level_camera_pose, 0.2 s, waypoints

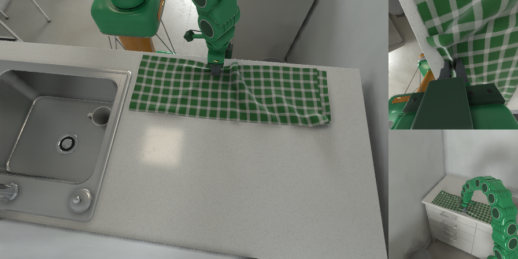R 46 639 463, 1 100 1, -13 1 -99, 17. Camera 1564, -4 93 35, 100 5 0
R511660366501600501487501401017

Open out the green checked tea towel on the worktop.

R512660365501600500487500401009
